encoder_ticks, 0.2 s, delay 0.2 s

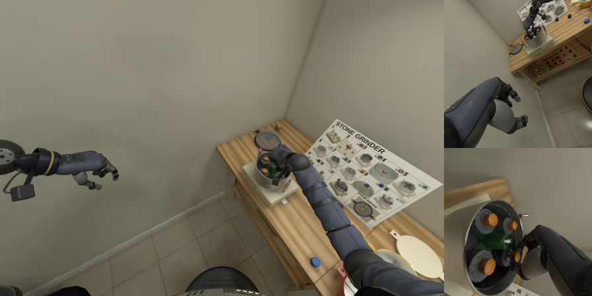R joints 15 23 -18 92 10 -53 -24, 607 -282 151, 32 -44 -84, 82 57 1, 7, tips 15 30 124, 16 61 125, 7 45 63, -10 43 56, -22 42 51. L joints 42 99 -57 121 112 -42 -39, 389 361 332, 0 -1 -100, -64 76 -1, 19, tips 15 -23 124, 15 -71 125, 6 -43 74, -10 -41 66, -21 -39 60. Torso joints 880. Base. Head 0 49. Camera 128 0 789, 66 0 -75, 0 -100 0
2221,2315,1841,3091,2158,1444,1775,7,15,30,124,16,61,125,7,45,63,-10,43,56,-22,42,51,2526,3176,1395,3420,3326,1570,1600,19,15,-23,124,15,-71,125,6,-43,74,-10,-41,66,-21,-39,60,880,0,0,2048,2049,2602

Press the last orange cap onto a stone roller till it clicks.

2222,2314,1840,3086,2158,1447,1775,0,16,39,122,17,53,122,7,45,63,-10,43,56,-21,42,51,2526,3175,1396,3420,3324,1569,1602,18,15,-23,124,15,-70,125,6,-44,74,-10,-41,66,-21,-39,60,880,0,0,2048,2047,2601
